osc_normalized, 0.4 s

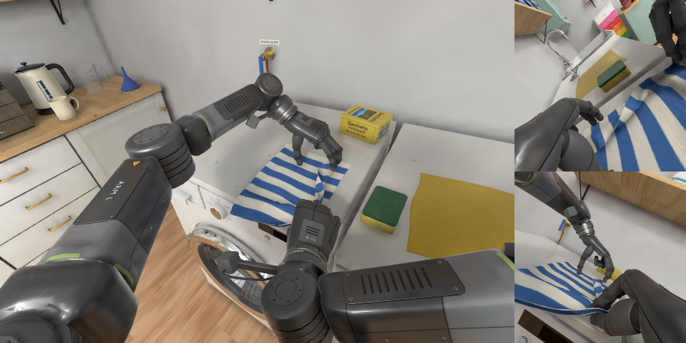R 435 198 27, 53 32 -78, 80 11 59, 0, tips 14 39 125, 24 50 126, 7 51 126, -10 43 56, -22 42 51. L 626 257 26, 6 -23 -97, -5 97 -23, 78, tips 15 3 124, 24 -91 125, 6 -90 125, -10 -40 66, -21 -39 60. Head 36 32. Camera 149 55 425, 59 50 -63, 58 -81 -10

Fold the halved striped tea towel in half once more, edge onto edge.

[0.000, 0.000, 0.000, 0.000, 0.000, 0.000, 1.00, 0.000, 0.000, 0.000, 0.000, 0.000, 0.000, 0.000, 0.000, 0.000, 0.000, 0.000, 0.000, 0.000, 0.000, 0.000, 0.005, -0.045, -0.034, 0.214, 0.008, 0.002, -0.98, -0.005, 0.029, -0.004, 0.000, -0.033, 0.000, 0.000, -0.033, 0.000, 0.000, 0.000, 0.000, 0.000, 0.000, 0.000, 0.000, 0.000]
